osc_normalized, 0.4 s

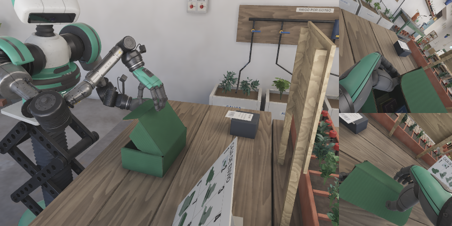R 498 -13 1005, -10 0 -99, 99 0 -10, 63, tips 15 8 124, 21 86 125, 4 86 125, -12 86 122, -28 88 109. L 486 114 917, 92 -30 -23, -27 -95 16, 0, tips 15 -37 124, 17 -49 125, 3 -52 124, -13 -51 121, -27 -49 109. Base. Camera 916 -908 1406, -33 85 -41, 93 36 0

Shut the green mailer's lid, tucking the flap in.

[-0.003, -0.001, -0.013, 0.000, 0.000, 0.000, -0.30, 0.000, 0.000, 0.000, 0.000, 0.000, 0.000, 0.000, 0.000, 0.000, 0.000, 0.000, 0.000, 0.000, 0.000, 0.000, 0.000, 0.000, 0.000, 0.000, 0.000, 0.000, 1.00, 0.000, 0.000, 0.000, -0.002, 0.017, -0.012, 0.000, 0.000, 0.000, 0.000, 0.000, 0.000, 0.000, 0.000, 0.000, 0.000, 0.000, 0.000]
